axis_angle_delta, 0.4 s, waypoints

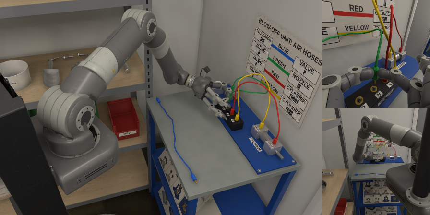R 751 -56 112, 40 -90 -18, -91 -41 0, 6, tips 0 -17 158, 30 95 176, 0 12 161, -30 98 175. Base. Camera -124 -590 870, 51 58 -64, 75 -66 1

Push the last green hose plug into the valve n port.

position: 0.3 -0.6 -0.5; rotation: 0.10 0.04 0.99 0.5; gripper: 0.0; thumb: 0.0 1.7 -1.1; middle: 0.0 -2.8 -2.1; ring: 0.0 -0.2 0.1
